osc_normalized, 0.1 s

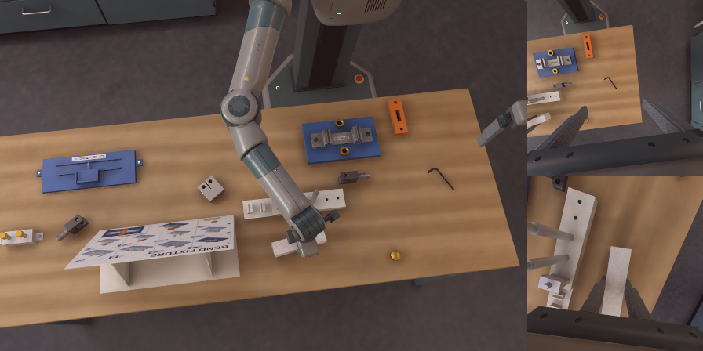R 784 -271 54, 0 0 -100, 99 17 -1, 40. L 645 249 376, 0 0 -100, 0 100 0, 128. Base. Camera 1017 -410 1413, -32 4 -95, 12 99 0

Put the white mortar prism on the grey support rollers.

[0.004, -0.001, 0.073, 0.000, 0.000, 0.000, 0.54, 0.000, 0.000, 0.000, 0.000, 0.000, 0.000, -1.00, 0.000, 0.000, 0.000]
